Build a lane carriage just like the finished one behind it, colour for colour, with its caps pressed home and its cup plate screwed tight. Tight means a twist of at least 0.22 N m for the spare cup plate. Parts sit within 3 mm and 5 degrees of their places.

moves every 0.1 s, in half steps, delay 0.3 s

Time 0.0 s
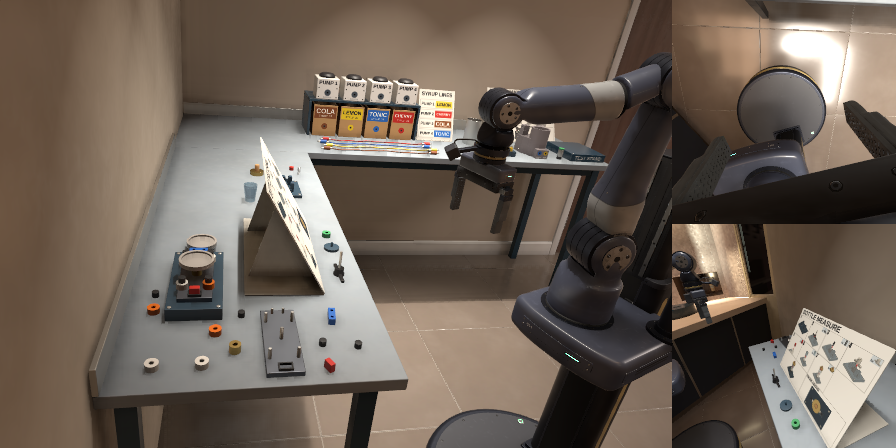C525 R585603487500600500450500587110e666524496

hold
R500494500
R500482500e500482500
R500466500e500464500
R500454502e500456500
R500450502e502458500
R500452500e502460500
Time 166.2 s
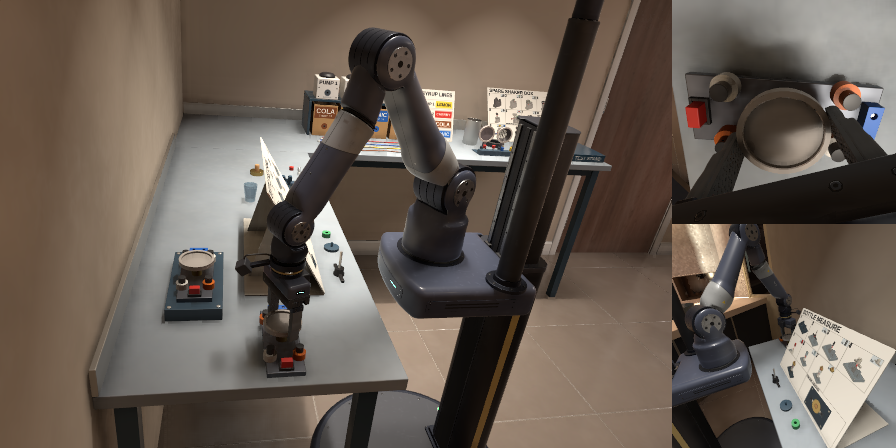C525 R490659457500600501447499585078e524527481

R501498502500530500500
R501498502500530500500
R501498502500530500500
R501498502500530500500
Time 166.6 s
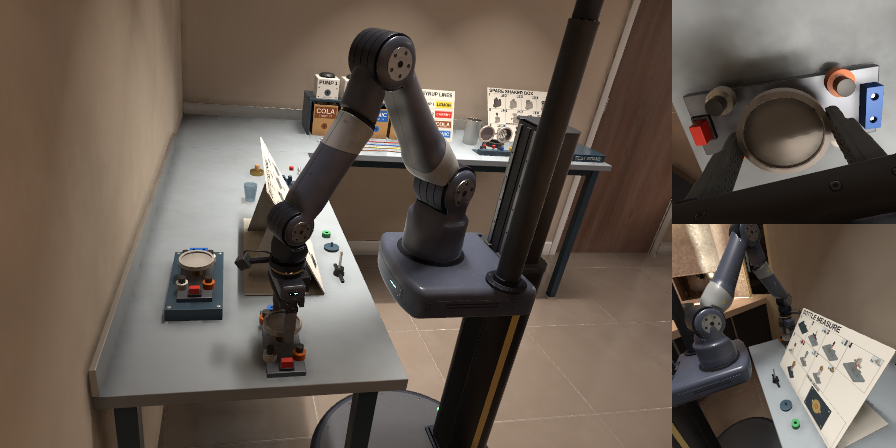C525 R490659457500600501470499595078e524527481

R501498502500530500500
R501498502500530500500
R501498502500528500500
hold
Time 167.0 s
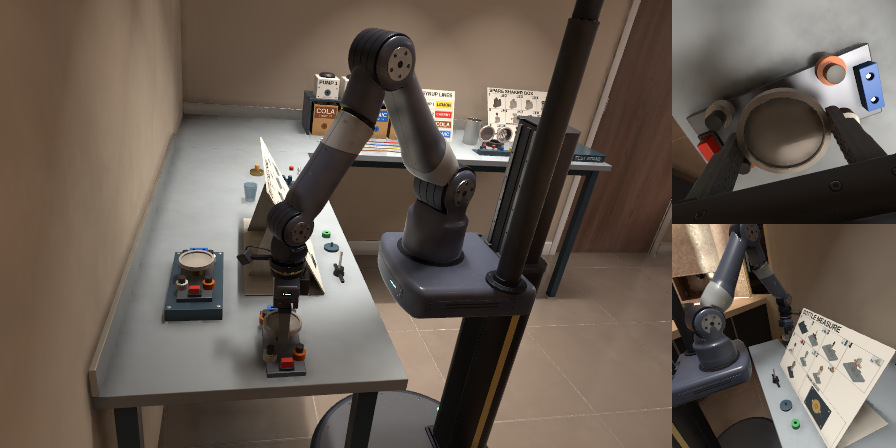C525 R490659457500600501493499600078e524527481

hold
R501498502500502500500
R501498502500524500500
R501498502500552500500
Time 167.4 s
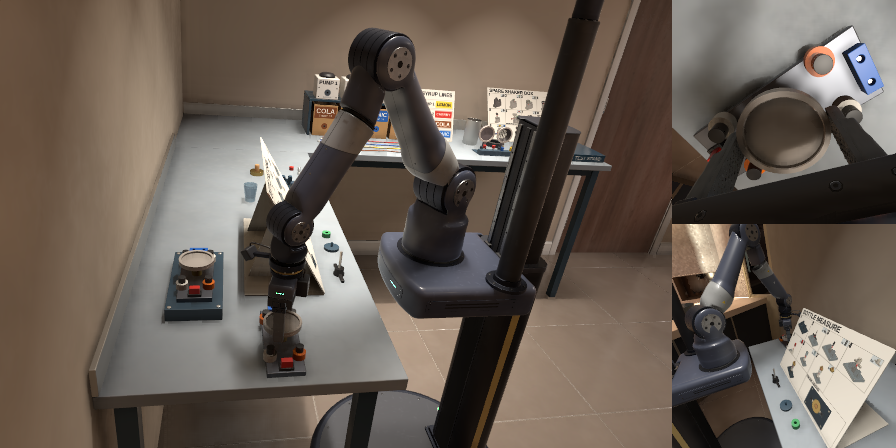C525 R490659457500600501511499599078e524527481

R501498502501568502500
R501498502501574502500
R501498502500574500500
R501498502500576500500
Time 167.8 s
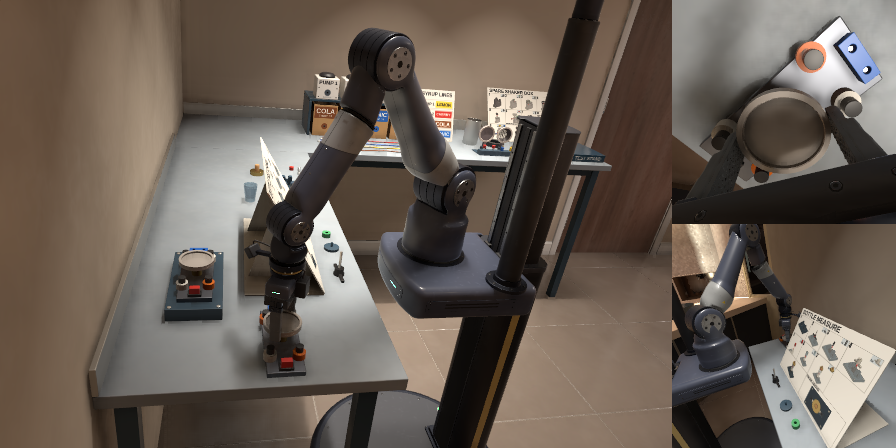C525 R490659457500600501531499595078e524527481

R501498502500574500500
R501498502500574500500
R499498503501574502500
R499498503501574502500
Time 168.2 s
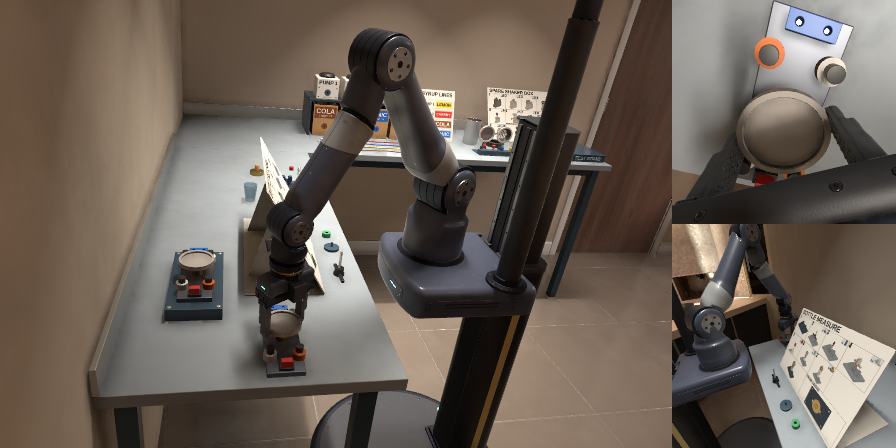C525 R490659457500600501572499569078e524527481

R501498502501574502500
R501498502499574503500
R501498502499574503500
R501498502501564502500
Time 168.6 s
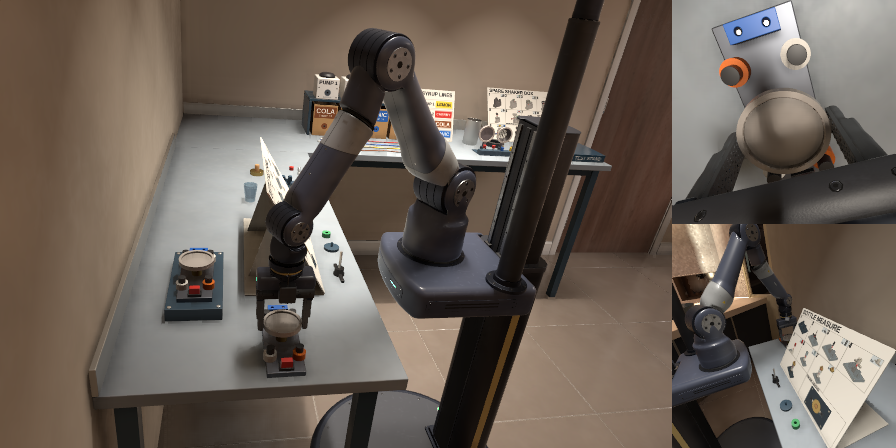C525 R490659457500600501599499512078e524527481

R501498502501538502500
hold
hold
R501498502500500500518
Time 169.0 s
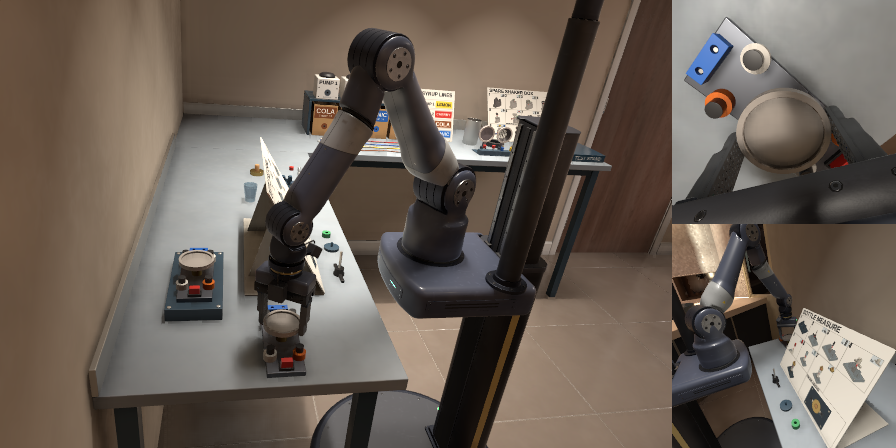C525 R490659457501600500592500460078e524527482

hold
hold
hold
hold
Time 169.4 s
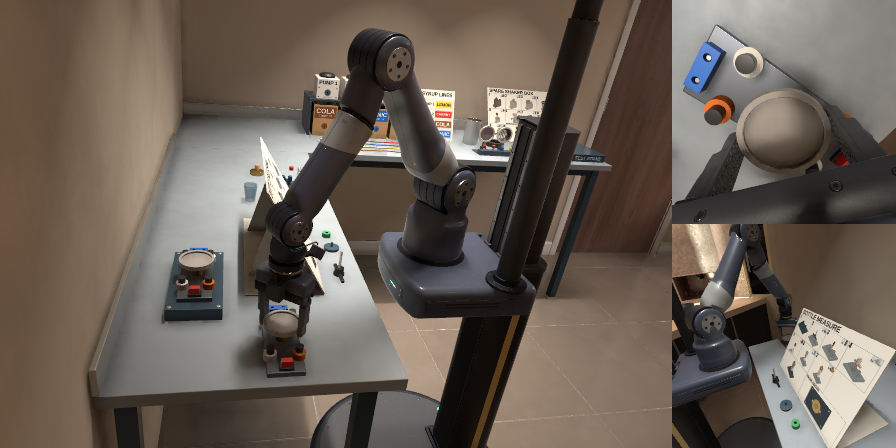C525 R490659457501600500589499455083e524527482

hold
R501500502500486500500
R501500502500440500500
R503498503500400500500
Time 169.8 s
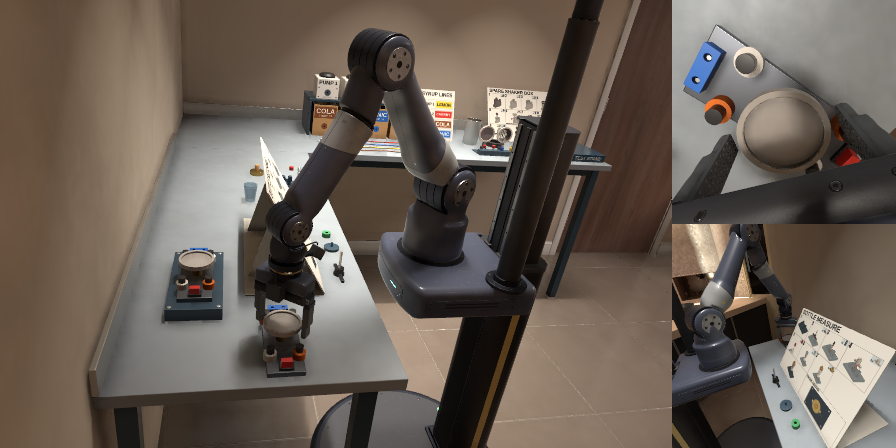C525 R490659457501600500589499455096e524527482

R503498503500384500500
R501498502500384500500
R499500503499382498500
R499500503499382498500
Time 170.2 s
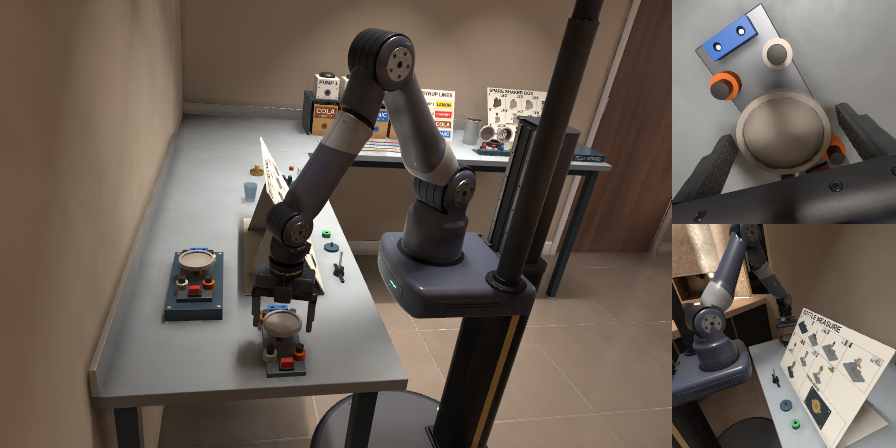C525 R490659457501600501600499495096e524527481

R501498502500382500500
R503498501500384500500
R501498502500382500500
R501500502500380500500
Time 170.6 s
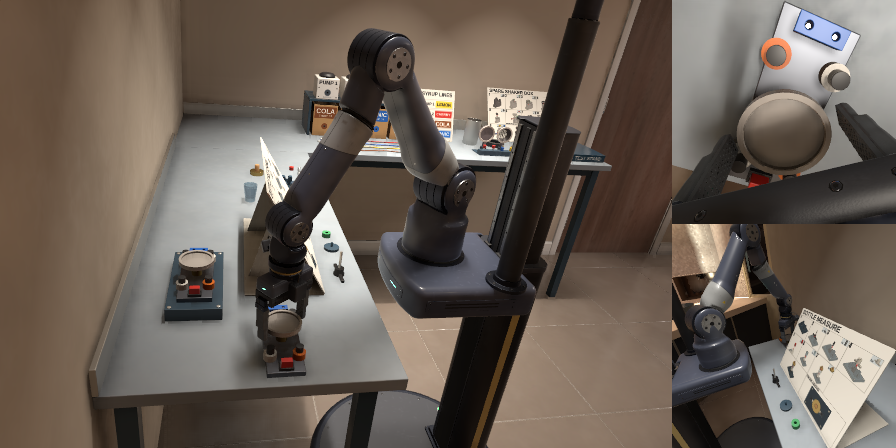C525 R490659457500600501557499582096e524527481

R501498502499382498500
R501498502499384498500
R501498502500382500500
R501500502500398500500
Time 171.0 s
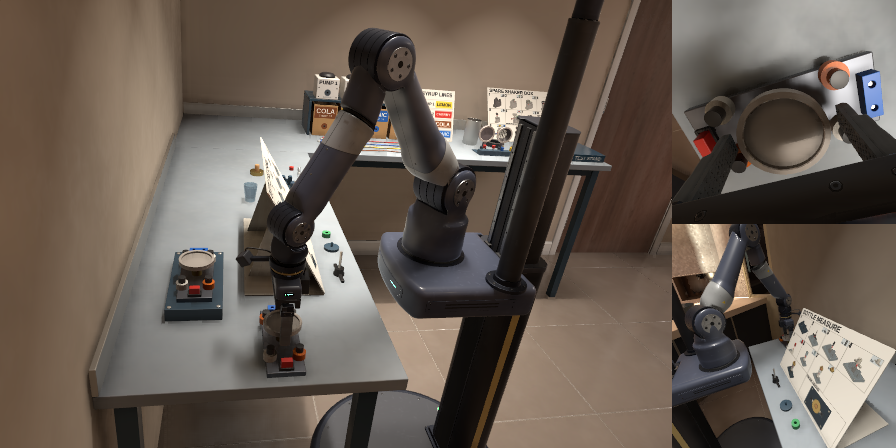C525 R490659457499600501472499596096e524527481

R500500500500442500500
hold
R503498501
R503498503500500500500
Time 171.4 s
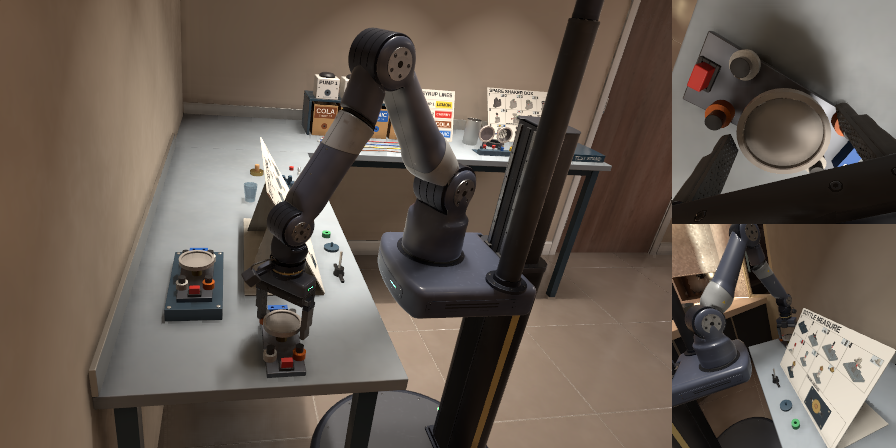C525 R490659457500600501414499552096e524527481

hold
hold
R501498502500500500494
hold
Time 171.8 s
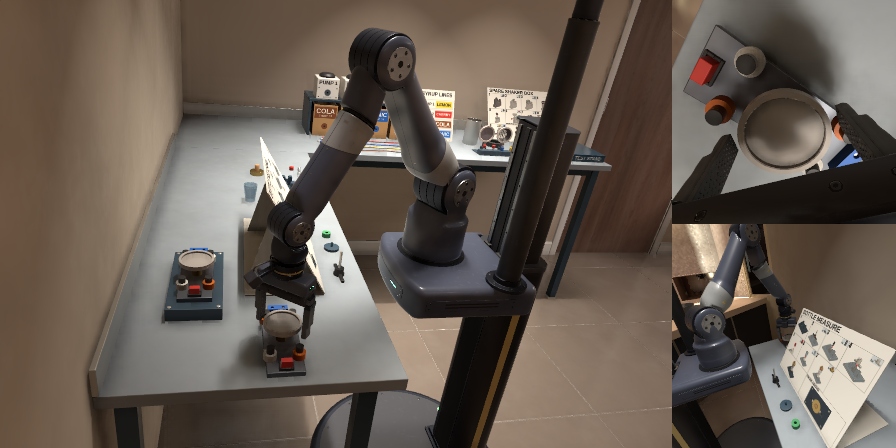C525 R490659457500600501411499545096e524527481

R501500502500500500494
R501500502500500500494
R501498502500500500494
R501498502500500500494
R501498502498500501494
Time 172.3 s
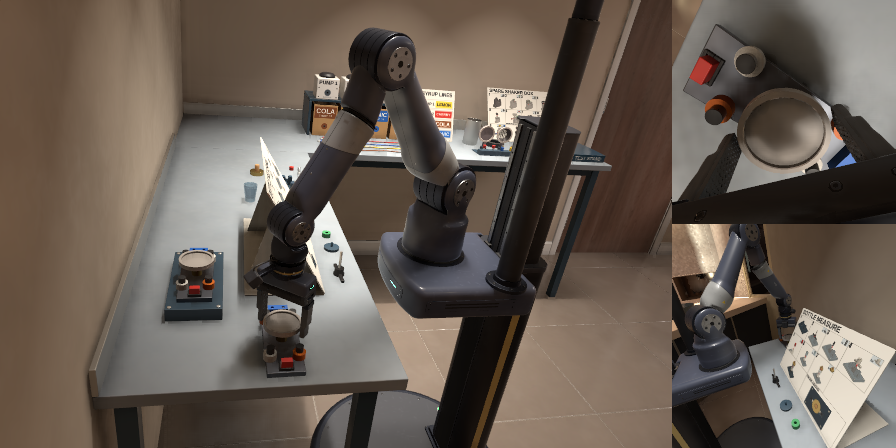C525 R490659457500600501411499545088e524527481

R501500502498500501494
hold
R501500502500500500494
hold
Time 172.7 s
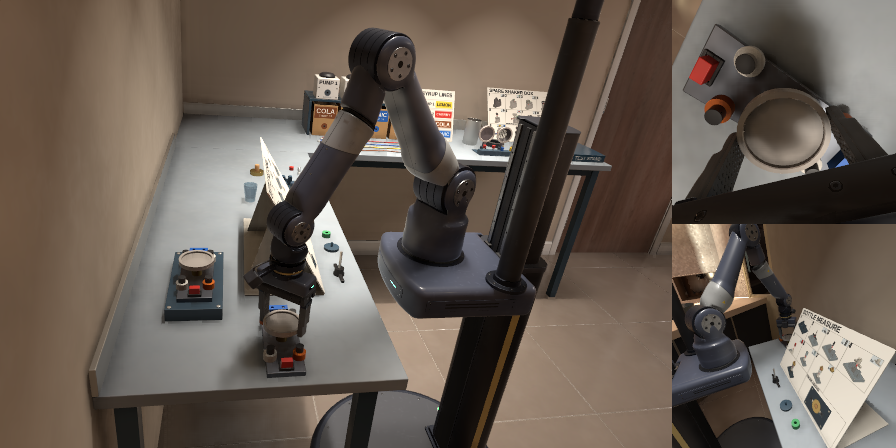C525 R490659457500600501411499545078e524527481

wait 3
R501498502500510500500
R501498502500540500500
R501500502500568500500
R501500502500576500500
R501498502500576500500
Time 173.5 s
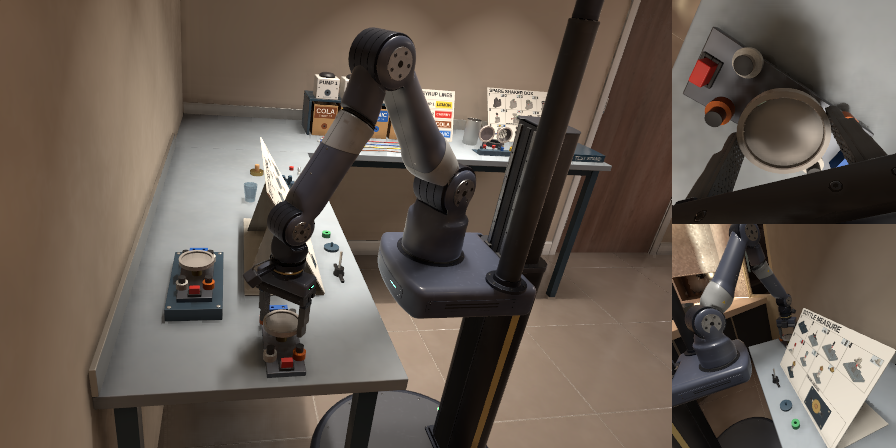C525 R490659457499600500414499551078e524527482

R501498502500578500500
R501498502500578500500
R501498502500578500500
R501498502500578500500
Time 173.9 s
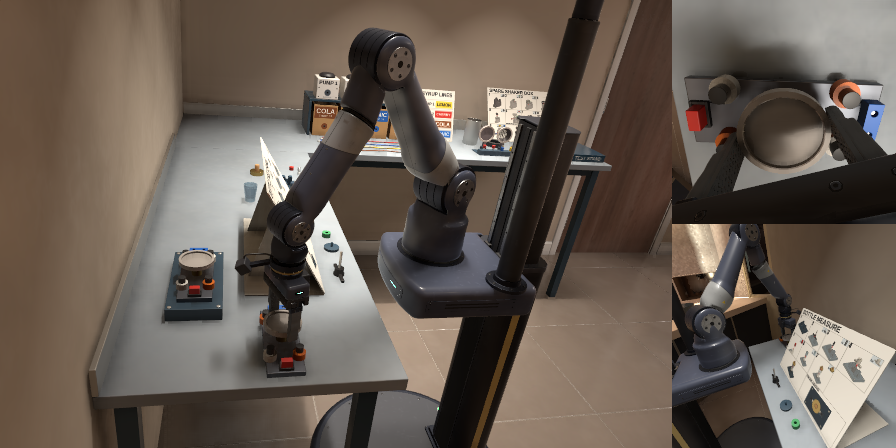C525 R490659457500600501456499590078e524527481

R501498502500578500500
R501498502500578500500
R501498502500578500500
R501498502500578500500
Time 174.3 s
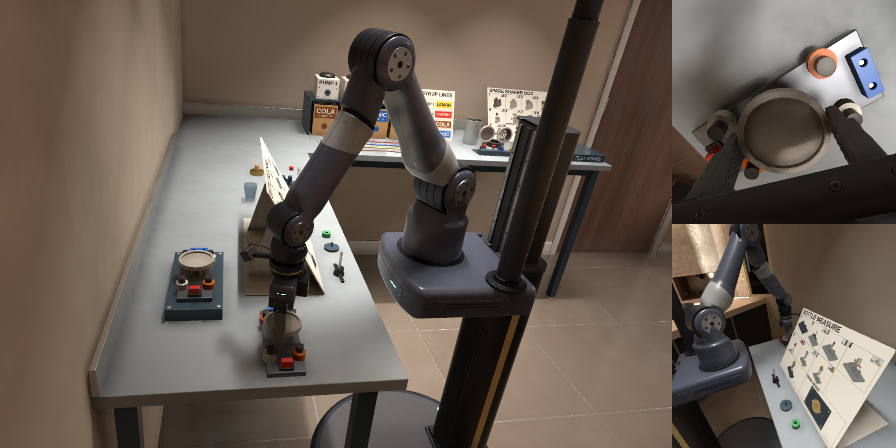C525 R490659457500600501515499599078e524527481

R501498502500578500500
R501498502500578500500
R501498502500576500500
R501498502500576500500
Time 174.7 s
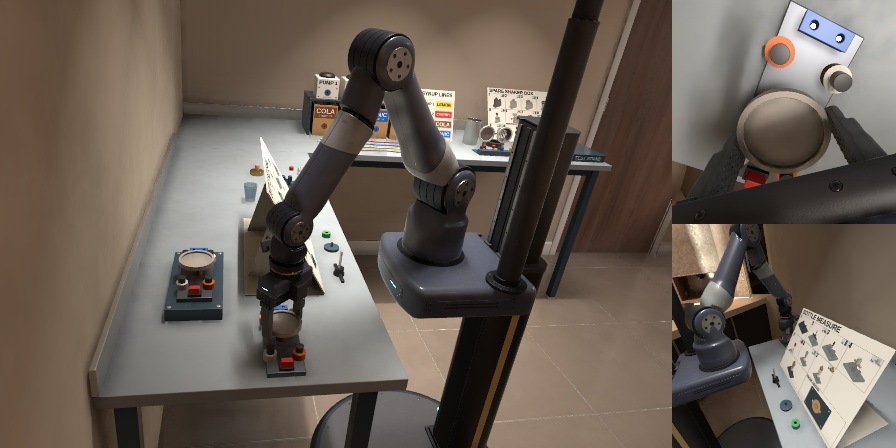C525 R490659457500600501568499573078e524527481

R501498502500580500500
R501498502500578500500
R501498502500578500500
R501498502500578500500
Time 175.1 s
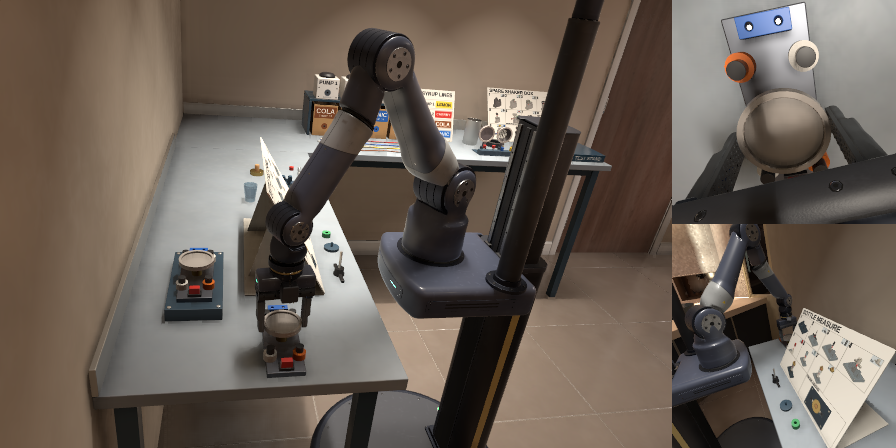C525 R490659457501600500597499522078e524527482

R501498502500568500500
R501498502502540499500
hold
hold
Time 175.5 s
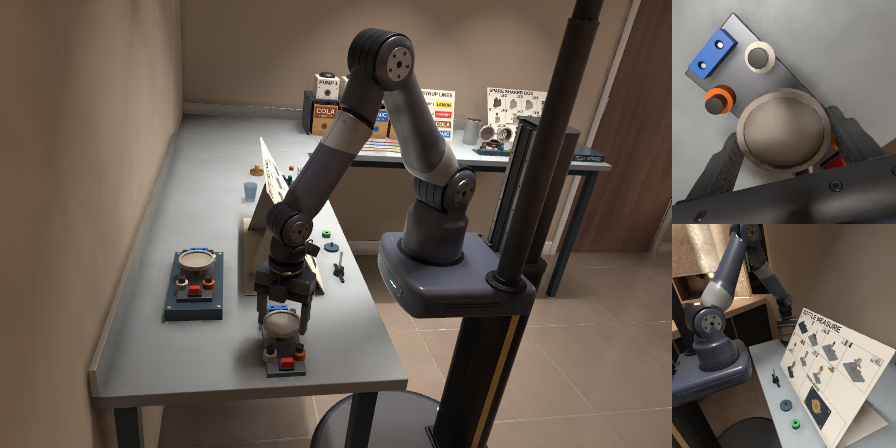C525 R490659457501600500594499465078e524527482

R501498502500500500518
hold
hold
hold
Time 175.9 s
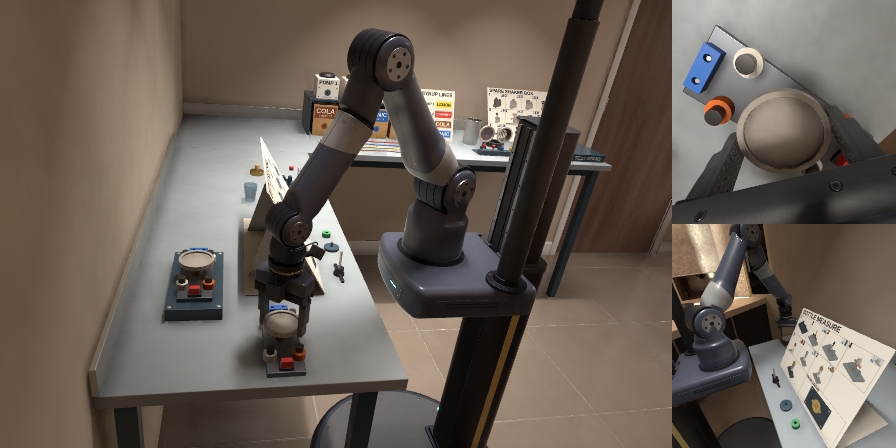C525 R490659457501600500589499455078e524527482

hold
hold
R501500502500486500500
R501500502500440500500
R503498503500400500500
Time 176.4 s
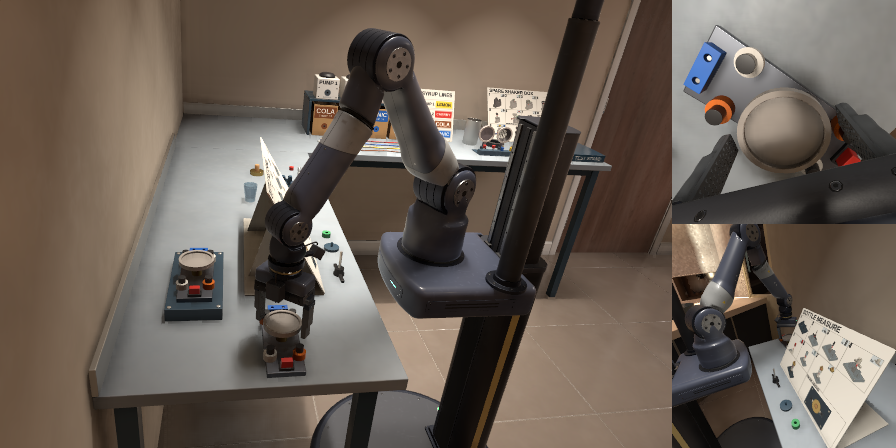C525 R490659457501600501589499455096e524527482

R503498503500386500500
R501498502499382498500
R501500502499382498500
R501500502500380500500
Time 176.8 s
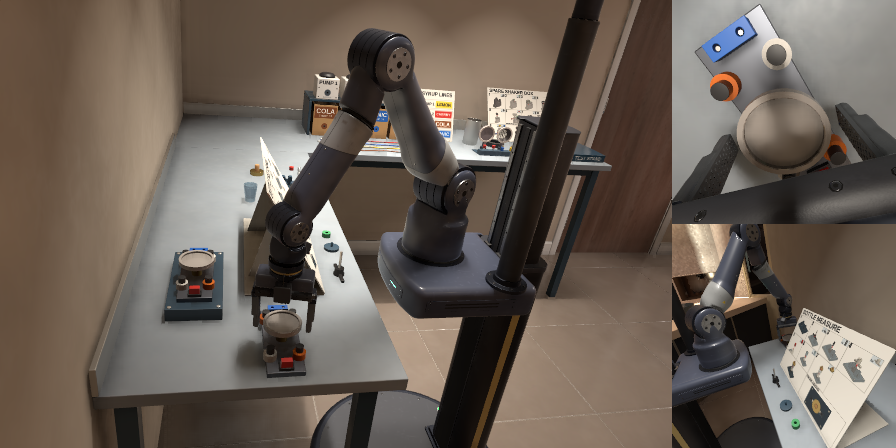C525 R490659457501600501600499506096e524527481

R501498502500382500500
R501498502500382500500
R501498502500382500500
R501498502499382498500
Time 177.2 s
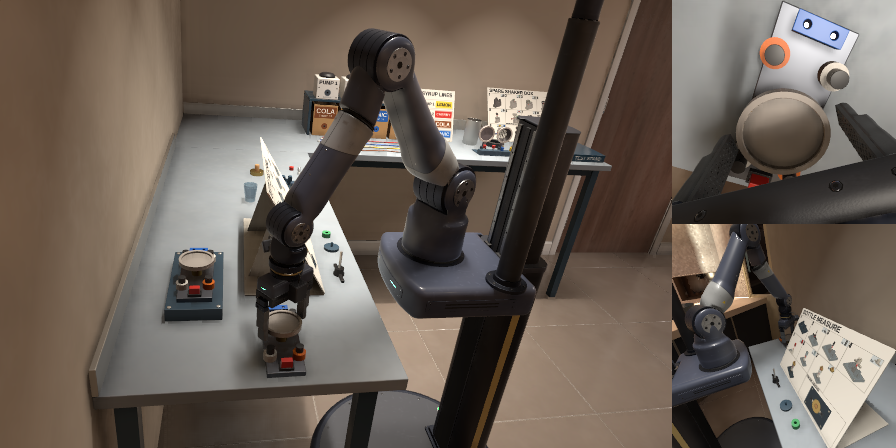C525 R490659457500600502558499582096e524527481

R501498502499382498500
R499500503500382500500
R500500500500380500500
R503500501500394500500
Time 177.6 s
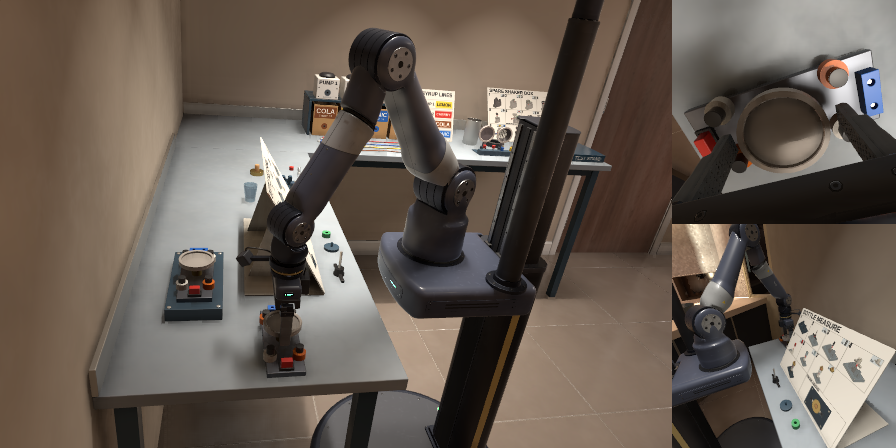C525 R490659457500600501473499596096e524527481

R501498502500442500500
hold
R501498502500498500500
hold
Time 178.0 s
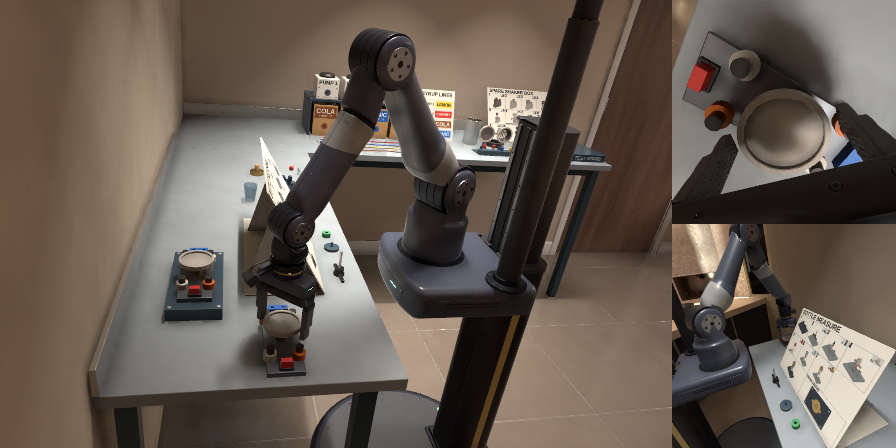C525 R490659457499600500414499552096e524527481

hold
R501500504500500500494
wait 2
R503498501500502500494
hold
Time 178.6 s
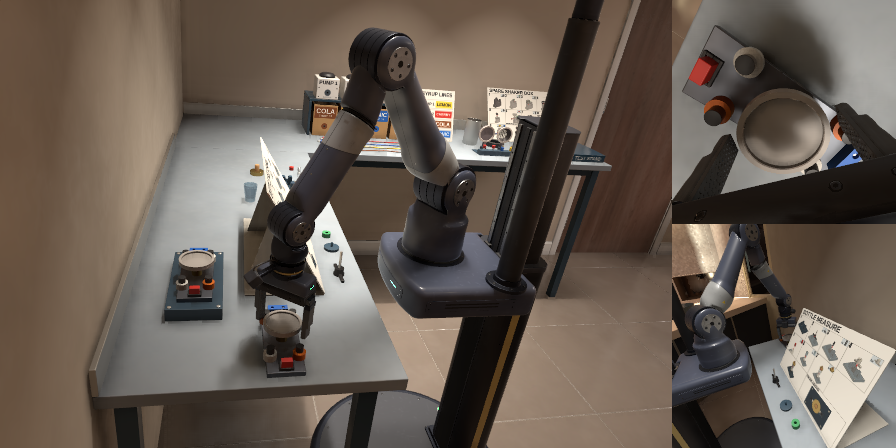C525 R490659457499600501411499545096e524527481

R501498502500500500494
hold
R501500502500500500494
hold
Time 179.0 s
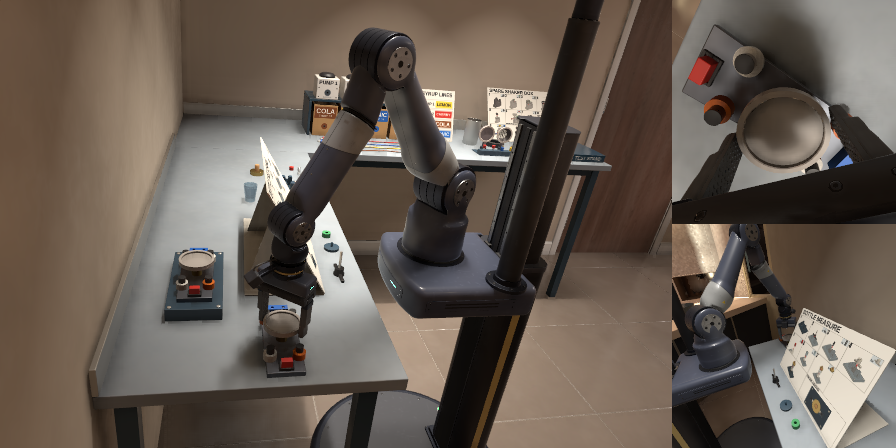C525 R490659457499600501411499546084e524527481

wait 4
R501498502
hold
hold
R501498502498510501500
R501498502498540501500
R501498502500566500500
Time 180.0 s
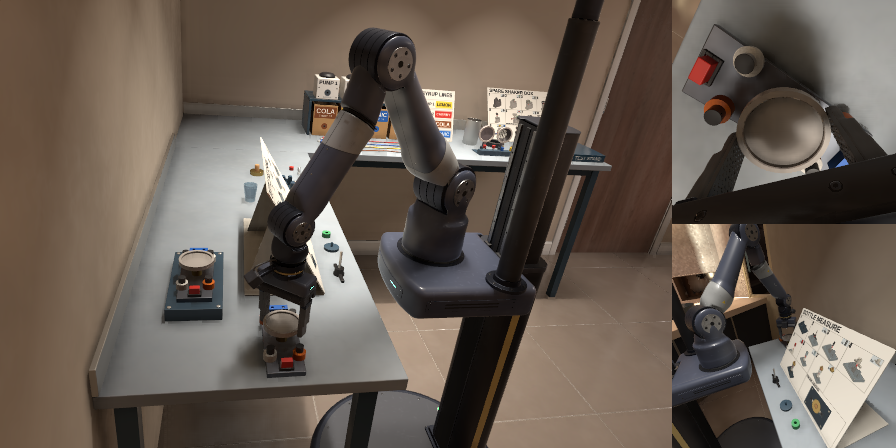C525 R490659457499600501411499545078e524527481

R501498502500576500500
R501498502500578500500
R500498500500578500500
R500498500500578500500
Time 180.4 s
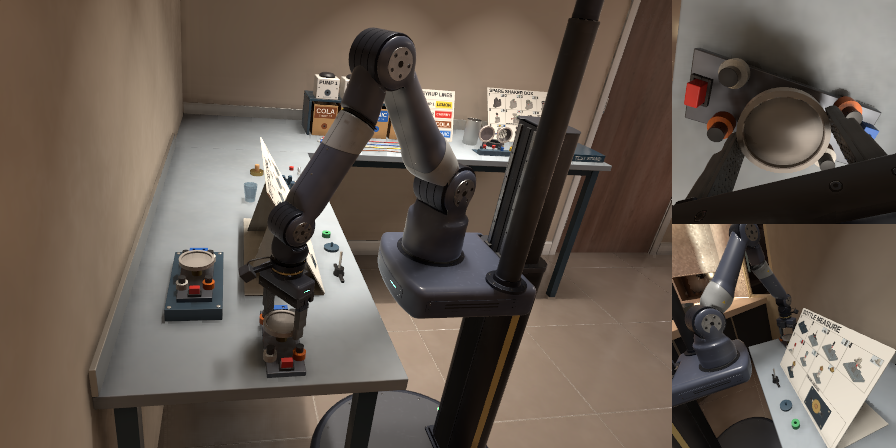C525 R490659457499600501432499573078e524527481

R501498502501576502500
R501498502501578502500
R501498502500578500500
R501498502500578500500
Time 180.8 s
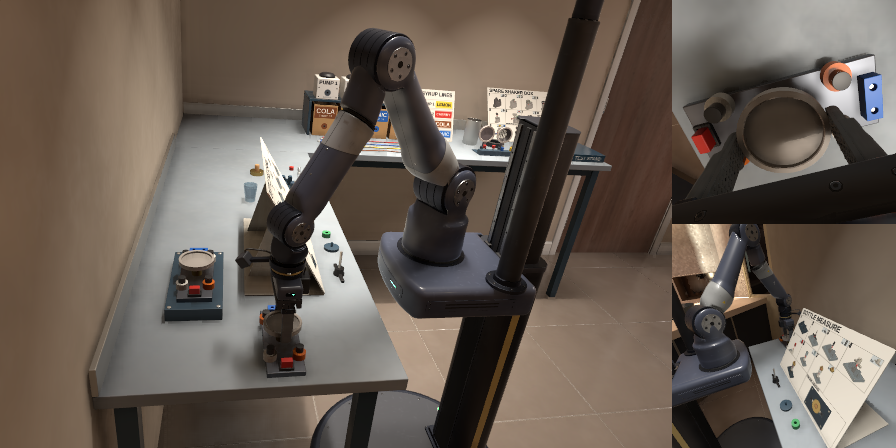C525 R490659457500600501485499599078e524527481

R501498502500580500500
R501498502500578500500
R501498502501578502500
R501498502501576502500
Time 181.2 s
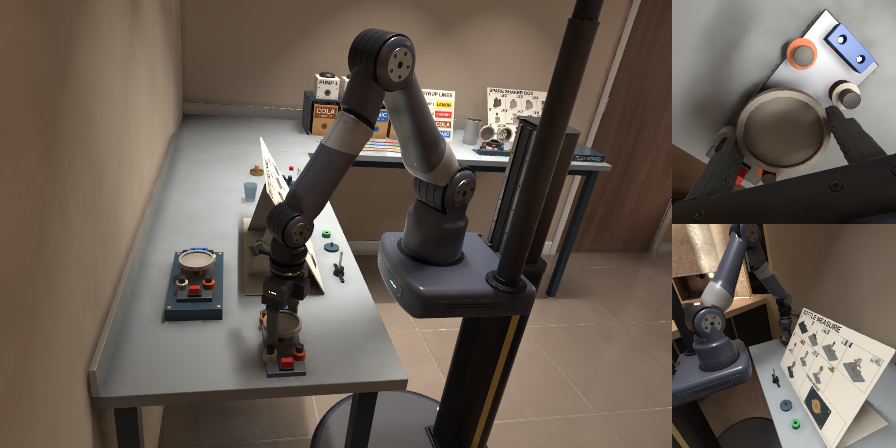C525 R490659457500600501543499590078e524527481

R501498502500578500500
R501498502500580500500
R501498502500580500500
R501498502500580500500
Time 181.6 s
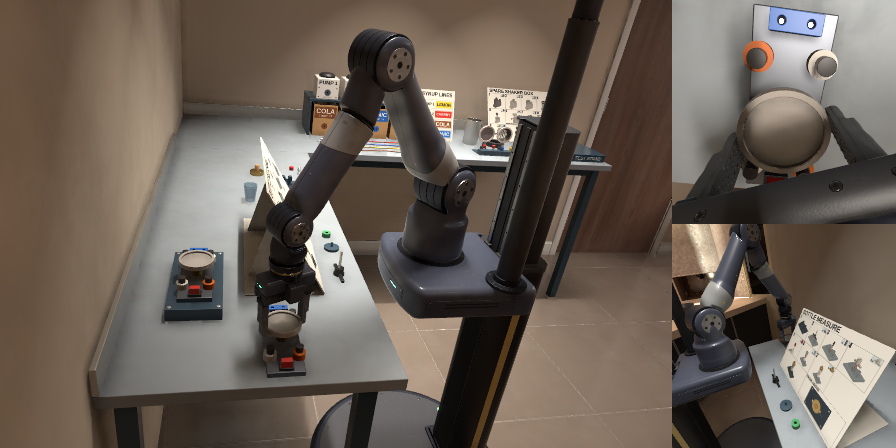C525 R490659457501600501586499551078e524527481

R501498502500578500500
R501498502501578502500
R501498502501568502500
R501498502500538500500
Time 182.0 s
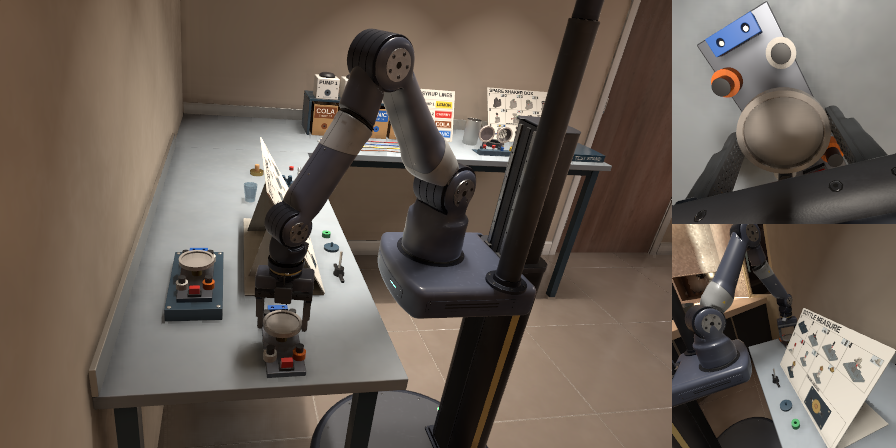C525 R490659457501600501600499493078e524527481

hold
R501498502501502502500
hold
hold
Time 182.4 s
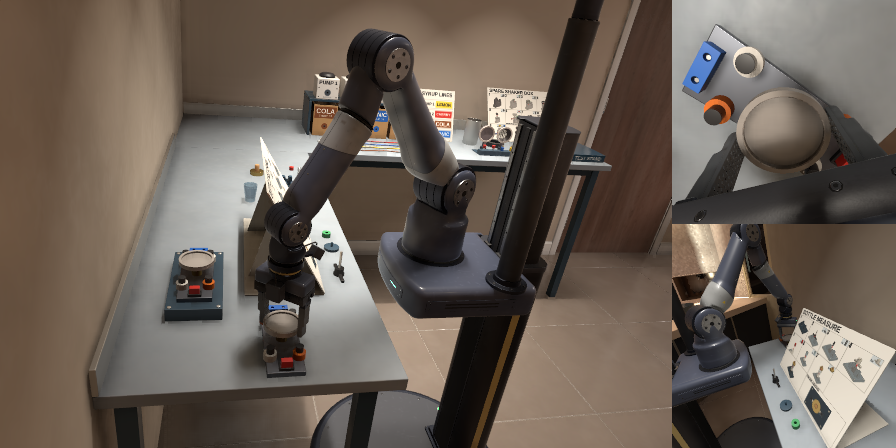C525 R490659457502600500589499455078e524527481

R501498502500500500518
hold
hold
hold
hold
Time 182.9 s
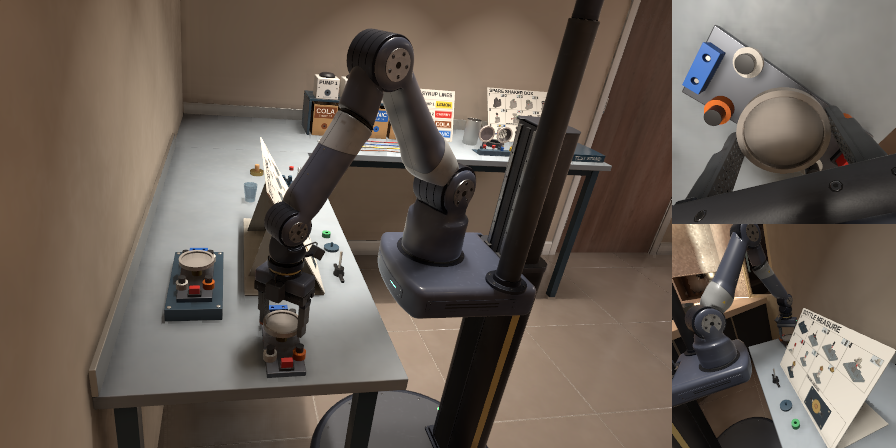C525 R490659457502600500589499454078e524527481

hold
hold
R501500502500486500500
R501500502500440500500
R503498503500400500500
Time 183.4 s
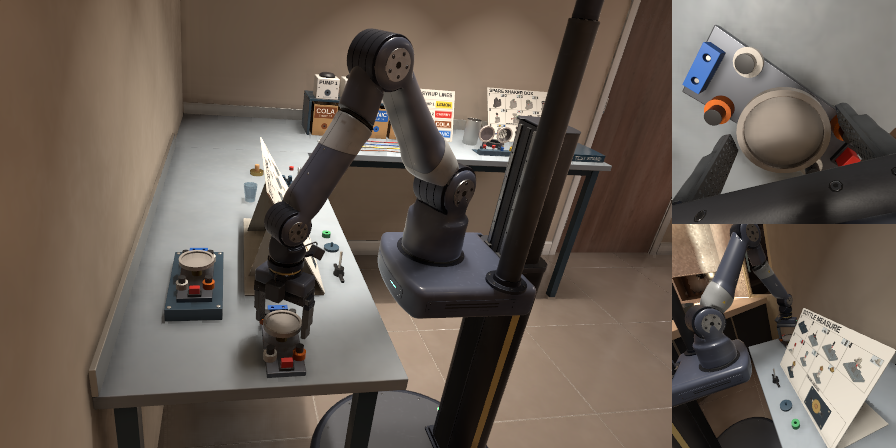C525 R490659457502600500589499454096e524527481

R503498503500384500500
R501498502499382498500
R499500503499382498500
R499500503500382500500
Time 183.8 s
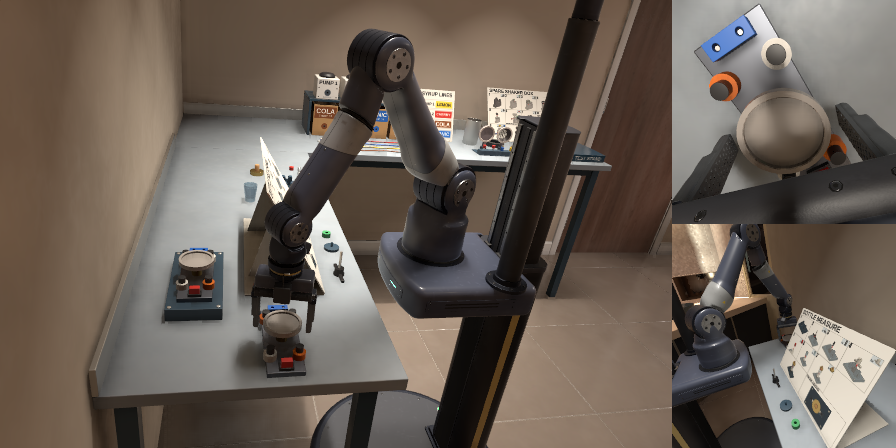C525 R490659457501600501600499505096e524527481

R501498504500382500500
R501498502500382500500
R501498502499382498500
R503498501499382498500
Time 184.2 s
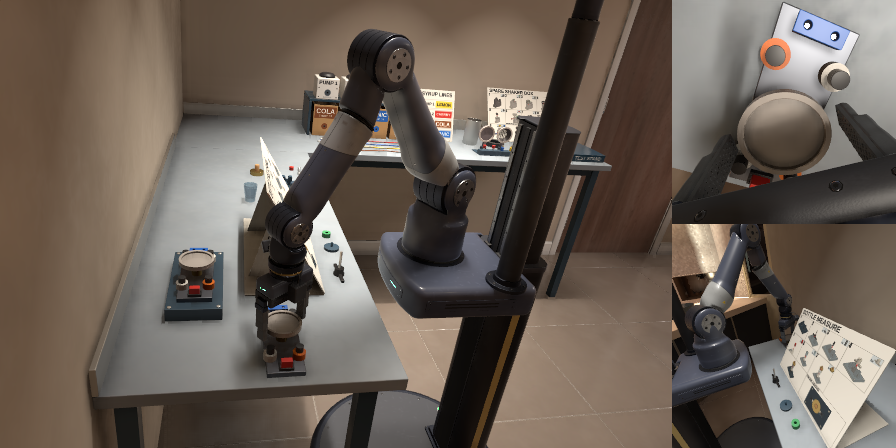C525 R490659457500600502558498581096e524527481

R501498502500380500500
R501500502500382500500
R500500500500382500500
R501498502500396500500
